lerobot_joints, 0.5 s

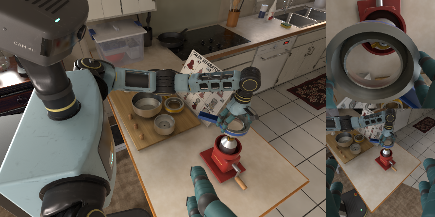R joints 25 86 39 108 -39 97 -106, 309 -297 660, 40 75 -53, 89 -45 4, 112, tips 19 -66 131, 19 66 131, -19 66 131, -19 -66 131. L joints 67 9 -44 56 46 -109 40, 591 123 261, -3 1 -100, -99 -15 3, 112, tips 17 53 132, 19 -76 125, -19 -75 126, -19 54 133. Torso joints 899. Base. Camera 199 -347 864, 15 71 -69, 98 -21 0
{"right_j1.pos": 25.4, "right_j2.pos": 85.6, "right_j3.pos": 39.3, "right_j4.pos": 107.5, "right_j5.pos": -39.5, "right_j6.pos": 96.7, "right_j7.pos": -106.4, "right_grip.pos": 100, "right_thumb_x.pos": 18.6, "right_thumb_y.pos": -65.8, "right_thumb_z.pos": 131.2, "right_index_x.pos": 18.6, "right_index_y.pos": 65.7, "right_index_z.pos": 131.2, "right_middle_x.pos": -18.6, "right_middle_y.pos": 65.7, "right_middle_z.pos": 131.2, "right_ring_x.pos": -18.6, "right_ring_y.pos": -65.7, "right_ring_z.pos": 131.2, "left_j1.pos": 67.2, "left_j2.pos": 8.5, "left_j3.pos": -44.4, "left_j4.pos": 56.1, "left_j5.pos": 46.3, "left_j6.pos": -109.0, "left_j7.pos": 39.8, "left_grip.pos": 100, "left_thumb_x.pos": 17.1, "left_thumb_y.pos": 53.2, "left_thumb_z.pos": 132.1, "left_index_x.pos": 18.6, "left_index_y.pos": -75.7, "left_index_z.pos": 125.4, "left_middle_x.pos": -18.6, "left_middle_y.pos": -75.2, "left_middle_z.pos": 125.8, "left_ring_x.pos": -18.6, "left_ring_y.pos": 53.9, "left_ring_z.pos": 133.4, "t1.pos": 899.2, "forward.pos": 0.0, "left.pos": 0.0, "turn_left.pos": 0.0}

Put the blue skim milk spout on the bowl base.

{"right_j1.pos": 25.4, "right_j2.pos": 85.6, "right_j3.pos": 39.3, "right_j4.pos": 107.6, "right_j5.pos": -39.5, "right_j6.pos": 96.6, "right_j7.pos": -106.3, "right_grip.pos": 100, "right_thumb_x.pos": 18.6, "right_thumb_y.pos": -65.8, "right_thumb_z.pos": 131.2, "right_index_x.pos": 18.6, "right_index_y.pos": 65.7, "right_index_z.pos": 131.2, "right_middle_x.pos": -18.6, "right_middle_y.pos": 65.7, "right_middle_z.pos": 131.2, "right_ring_x.pos": -18.6, "right_ring_y.pos": -65.7, "right_ring_z.pos": 131.2, "left_j1.pos": 65.5, "left_j2.pos": 5.9, "left_j3.pos": -44.0, "left_j4.pos": 57.8, "left_j5.pos": 45.4, "left_j6.pos": -109.8, "left_j7.pos": 47.4, "left_grip.pos": 88, "left_thumb_x.pos": 16.6, "left_thumb_y.pos": 27.6, "left_thumb_z.pos": 133.2, "left_index_x.pos": 19.6, "left_index_y.pos": -53.4, "left_index_z.pos": 133.5, "left_middle_x.pos": -19.6, "left_middle_y.pos": -52.5, "left_middle_z.pos": 133.9, "left_ring_x.pos": -18.6, "left_ring_y.pos": 40.8, "left_ring_z.pos": 135.3, "t1.pos": 899.3, "forward.pos": 0.1, "left.pos": -0.1, "turn_left.pos": 0.0}
